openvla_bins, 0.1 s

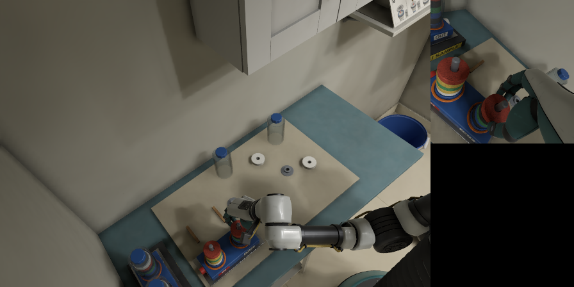R 72 253 1016, 5 66 75, -76 -46 45, 43, tips 16 14 124, 24 73 126, 6 72 126, -10 43 56, -22 42 51. Base. Camera 1965, -12 -59 -80

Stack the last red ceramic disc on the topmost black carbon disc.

128 127 128 128 128 127 125 128 126 128 128 130 128 128 130 128 128 128 128 128 128 128 128 128 128
